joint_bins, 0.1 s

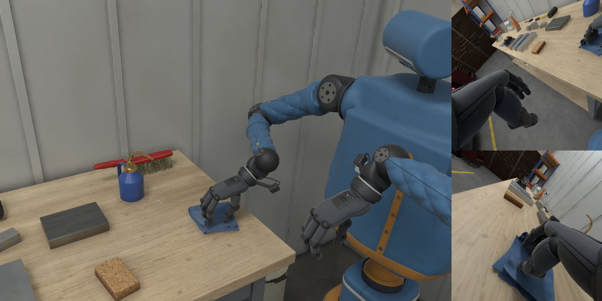R joints 17 62 -46 136 0 -78 79, 422 -296 24, 25 -6 -97, 94 -22 26, 31, tips 16 23 123, 26 71 125, 6 71 124, -15 71 121. L joints 97 34 -91 138 -124 87 -91, 379 61 173, 0 0 -100, -96 29 0, 45, tips 17 -16 124, 26 -77 125, 6 -77 125, -15 -77 121. Torso joints 414. Camera 951 518 742, -50 -74 -45, -84 54 3

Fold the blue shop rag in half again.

130 128 129 126 136 128 125 108 128 127 128 128 128 128 128 128 128 128 128 128 128 128 128 128 128 128 128 119 128 128 128 128 128 128 128 128 128 128 128 128 128
